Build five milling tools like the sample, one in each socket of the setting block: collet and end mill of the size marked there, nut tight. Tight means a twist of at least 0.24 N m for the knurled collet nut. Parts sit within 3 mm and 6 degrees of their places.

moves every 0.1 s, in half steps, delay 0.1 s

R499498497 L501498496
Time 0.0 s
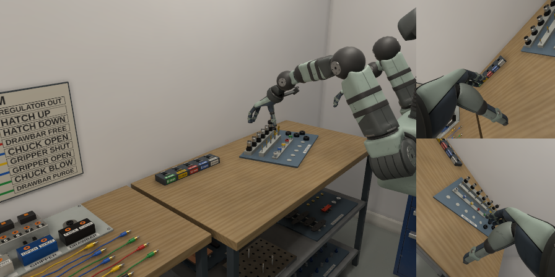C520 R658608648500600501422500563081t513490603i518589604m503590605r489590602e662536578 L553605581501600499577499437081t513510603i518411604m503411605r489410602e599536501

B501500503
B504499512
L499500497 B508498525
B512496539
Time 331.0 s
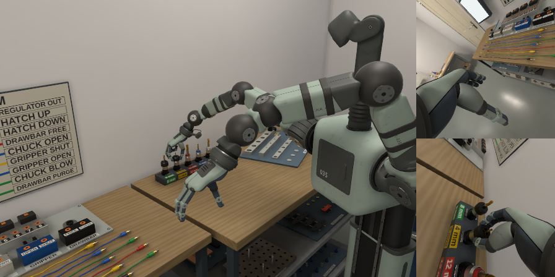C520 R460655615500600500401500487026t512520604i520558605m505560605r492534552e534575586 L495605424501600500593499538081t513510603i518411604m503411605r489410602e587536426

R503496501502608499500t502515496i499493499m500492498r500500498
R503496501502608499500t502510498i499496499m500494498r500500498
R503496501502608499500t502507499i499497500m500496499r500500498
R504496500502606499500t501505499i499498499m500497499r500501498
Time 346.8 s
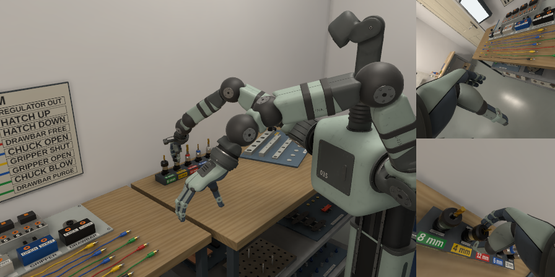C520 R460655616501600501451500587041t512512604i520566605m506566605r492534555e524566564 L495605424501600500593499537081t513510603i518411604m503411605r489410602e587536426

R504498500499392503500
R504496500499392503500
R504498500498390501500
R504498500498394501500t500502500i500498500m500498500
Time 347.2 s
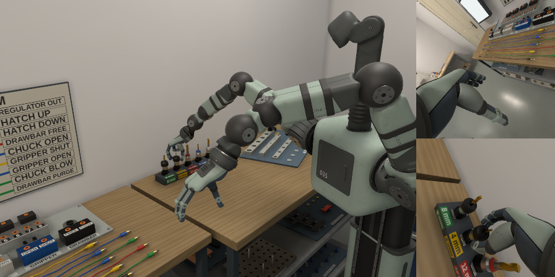C520 R460655616500600500404499528041t512512604i520566605m506566605r492534555e532565578 L495605424501600500593499537081t513510603i518411604m503411605r489410602e587536426

R504500500500404500500t500505500i500495500m500495500
R506500499500422500500m500495500
R507498501501442502500t500505500i500496500m500495500
R508496502501466502500i500499500m500498499
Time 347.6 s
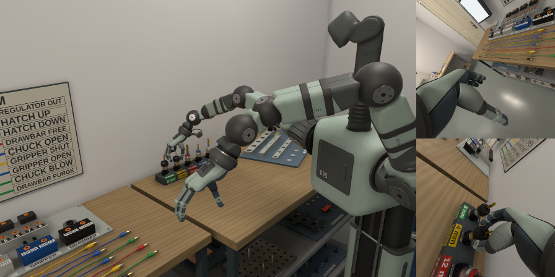C520 R460656615500600500408500461034t513515605i520562605m506562605r492534555e535583590 L495605424501600500593499537081t513510603i518411604m503411605r489410602e587536426

R507496501500496500500t501516497i499494499m499494498r500500499
R504498495500522500500t502526491i499489497m499489495r500500497
R502496495500548500500t502520494i499491498m499490497
R503496496500570500500t502521493i499489497m500488496r500500498
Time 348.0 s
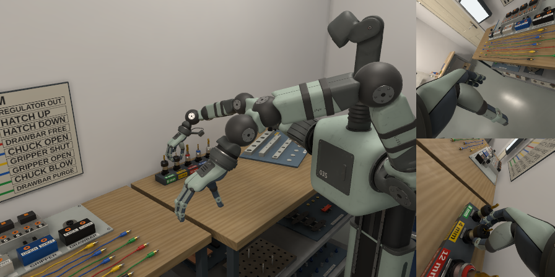C520 R461656616499600500411500454027t512520604i520559605m505560605r492534554e536586592 L495605424501600500593499537081t513510603i518411604m503411605r489410602e587536426

R503496501500590500500t503522493m500487496r500500498
R503496501502602499500t502517495i499491498m500490497r500500498
R503496501501606497500t503516496r500500498
R503496501502606499500t502515496i499493499m500492498r500500498
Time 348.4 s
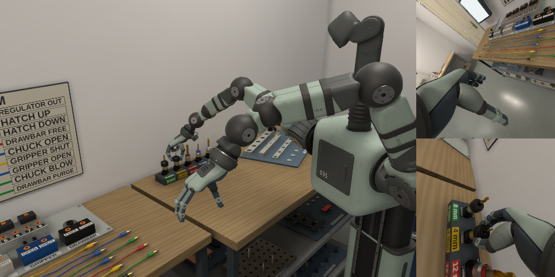C520 R460656616499600500401499512026t512520604i520558605m505559605r492534551e532568580 L495605424501600500593499538081t513510603i518411604m503411605r489410602e587536426

R503496501502608499500t502513497i499494499m500493498r500501498
R503496501503608498500t501510498i499495499m500495499r500501498
R503496501502608499500t501508499i499496500m500495499
R503496498502608499500t501507499i499497499m500496499r500501499
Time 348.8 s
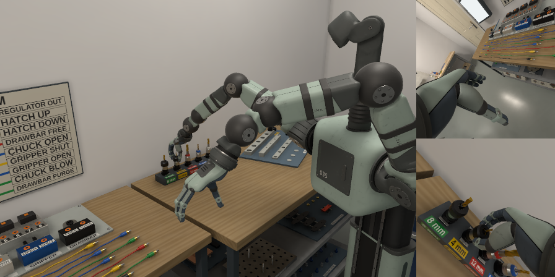C520 R460655616500600500436500577027t512519604i520559605m505559605r492535548e525564566 L495605424501600500593499538081t513510603i518411604m503411605r489410602e587536426

R504496500502608499500t501507499
R504496500502604499500t501505499i499498499m500497499
R504496500502590499500t501504499i499499500r500500501
R505496497500568500500t501503499i500499500m500498499
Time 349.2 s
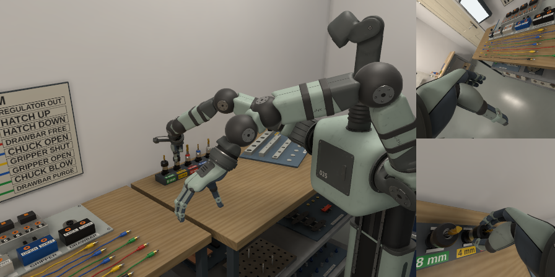C520 R460655616501600500508500600028t512518605i520559605m505559605r492535547e515578557 L495605424501600500593499537081t513510603i518411604m503411605r489410602e587536426

R507496496500542500500t501501500i500499500m500499500
R507496496500520500500t500501500i501500500m500501500r500500499
Rt500500501i500501500
R505496497500502500500t500499500m500502500
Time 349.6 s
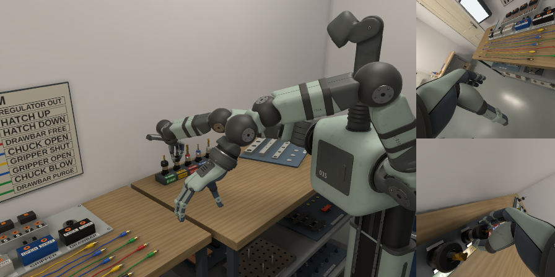C520 R460655616501600500541500591030t512517605i520560605m505560605r492535548e512594555 L495605424501600500593499537081t513510603i518411604m503411605r489410602e587536426

Ri500501500
Rt500497500i500503500m500504500
Rt500495500i500506500m500505500r500499503
Rt501496500r500499504
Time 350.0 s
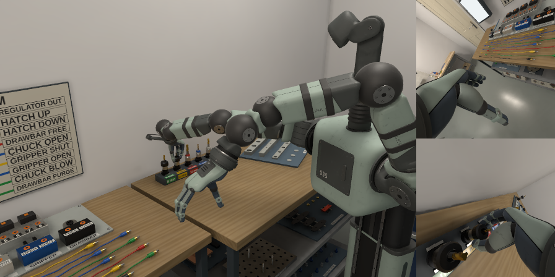C520 R460655616501600500542499591034t512516605i520561605m505562605r492535547e512594556 L495605424501600500593499538081t513510603i518411604m503411605r489410602e587536426

Ri500502500r500499505
R504498500500486500500r500499505
R503498501500462500500
R503496501500434500500
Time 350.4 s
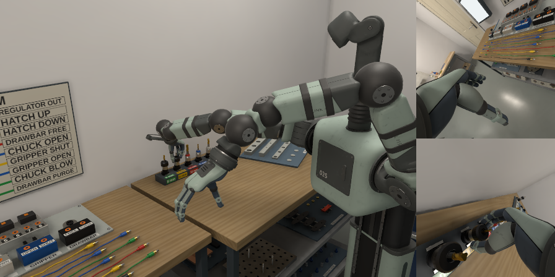C520 R460655616501600500539499592041t513512605i520566605m505566605r492534553e512593555 L495605424501600500593499537081t513510603i518411604m503411605r489410602e587536426

R503496498498412501500i500501500r500500501
R504496495499398503500e543398536
R503498498499394503500t500501500
R503498498499394503500
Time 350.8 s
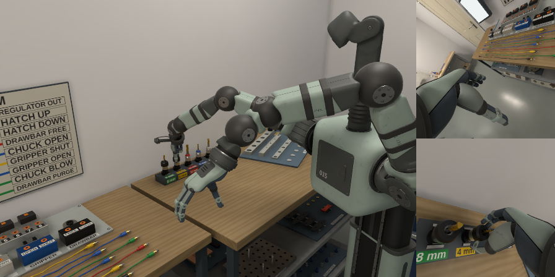C520 R460655616501600500481500598042t513512605i520566605m505566605r492533555e519571560 L495605424501600500593499537081t513510603i518411604m503411605r489410602e587536426

R502500499499394503500
R502498499499392503500
R504498500498392501500
R504496500498392501500
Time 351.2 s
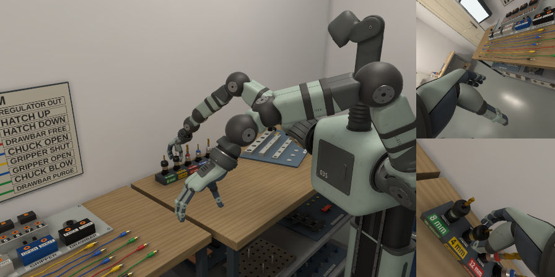C520 R460655616500600500418500557041t513512605i520566605m505566605r492533555e529563572 L495605424501600500593499537081t513510603i518411604m503411605r489410602e587536426

R504498500498392501500
R504500500501396502500t500503500i500497500m500497500
R506500499501408502500t500505500i500495500m500495500
R506498499500426500500t500505500i500495500m500495500
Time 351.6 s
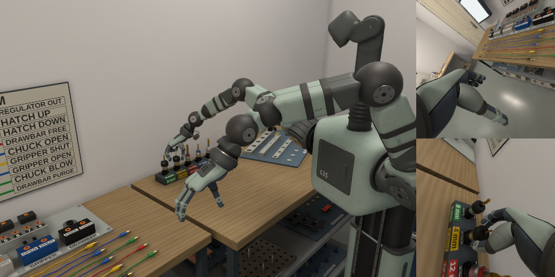C520 R460655615499600500401499485040t513513605i520566605m505565605r492533555e534574586 L495605424501600500593499537081t513510603i518411604m503411605r489410602e587536426

R507498501500448500500t500502500i500495500m500496500
R508496502t500507499i499497500m500497499
R506496499500504500500t501520495i499493498m500492497r500501498
R502496495500530500500t502525492i499490497m500490496r500500497
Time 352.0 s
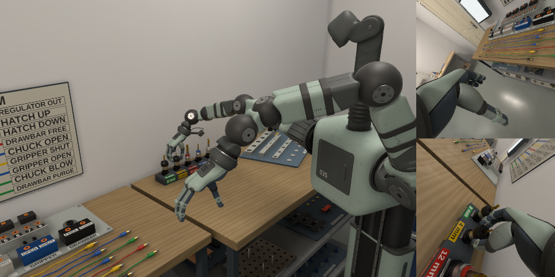C520 R461656616500600500415500448030t513517605i520560605m505560605r492533555e536590593 L495605424501600500593499537081t513510603i518411604m503411605r489410602e587536426

R502496495500556500500t501519494i499492498m500491497
R501494497500578500500t502521494i499490498m500489497r500500498
R503494501500594500500t502517496i499492499m500490498r500500498
R503494501502604499500t502514497i499493499m500491498r500500498e482426432
